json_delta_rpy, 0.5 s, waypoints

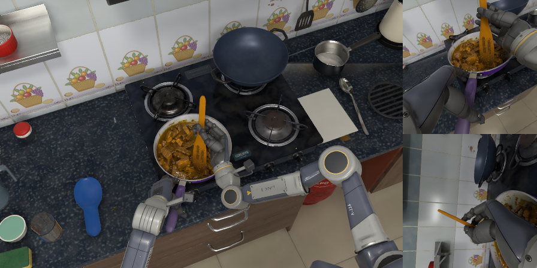R 688 18 303, 75 52 41, 65 -68 -35, 0, tips 18 44 122, 32 61 128, 4 55 125, -12 51 121, -24 52 107. L 543 142 188, -4 -38 -93, -100 10 0, 94, tips 15 7 124, 24 -101 125, 6 -101 126, -9 -40 66, -21 -39 60. Base. Camera 42 237 1351, 50 -17 -85, -36 -93 -2

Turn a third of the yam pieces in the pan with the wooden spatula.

{"right": {"position": {"x": 46.1, "y": -34.9, "z": 1.3}, "rotation": {"roll": 2.5, "pitch": 3.6, "yaw": 0.1}, "grip": 0.01, "thumb": {"thumb_x": 0.3, "thumb_y": 24.6, "thumb_z": -13.4}, "index": {"index_x": -5.9, "index_y": -13.9, "index_z": -4.1}, "middle": {"middle_x": 0.1, "middle_y": -0.4, "middle_z": 0.8}, "ring": {"ring_x": 0.0, "ring_y": -0.2, "ring_z": -0.1}, "little": {"little_x": 0.3, "little_y": -1.9, "little_z": -0.9}}, "left": {"position": {"x": 0.1, "y": -0.3, "z": 0.2}, "rotation": {"roll": 0.0, "pitch": 0.0, "yaw": -0.1}, "grip": 0.98, "thumb": {"thumb_x": -0.3, "thumb_y": 0.0, "thumb_z": 0.0}, "index": {"index_x": -1.0, "index_y": 0.0, "index_z": 0.0}, "middle": {"middle_x": -0.1, "middle_y": 0.6, "middle_z": -0.1}, "ring": {"ring_x": 0.0, "ring_y": 0.0, "ring_z": -0.7}, "little": {"little_x": 0.2, "little_y": 0.0, "little_z": 0.1}}}
